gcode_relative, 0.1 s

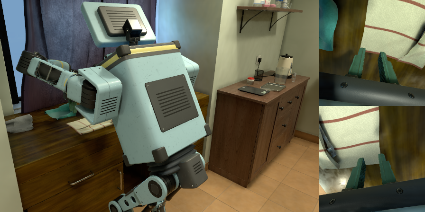R 539 -80 846, -8 0 -100, 100 0 -8, 26. L 537 107 847, 3 0 -100, -100 0 -3, 26. Base. Camera -731 745 1399, 63 -69 -36, -73 -69 4

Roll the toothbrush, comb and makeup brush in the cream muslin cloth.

T1 G91 G1 X1.4 Y-0.5 Z1.0 A0.0 B-0.6 C0.0 S26.1
T2 G91 G1 X1.8 Y0.1 Z-0.2 A0.0 B0.8 C0.0 S26.2
